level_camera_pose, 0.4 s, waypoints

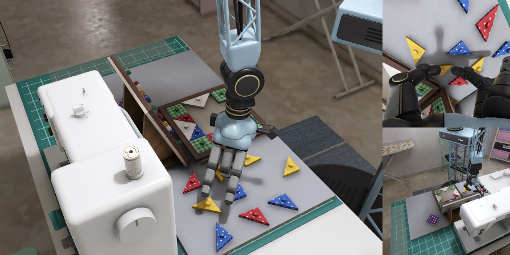R 94 791 681, -3 100 -7, -37 -8 -93, 22, tips 0 -24 158, 30 124 157, 0 21 160, -30 121 160. Camera 863, -1 69 72, 100 2 0
R523698420497600493463492407022t500500500i500500500m500500500r500500500

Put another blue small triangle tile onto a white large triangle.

R526701409496600494441492420022i500499501r500504496
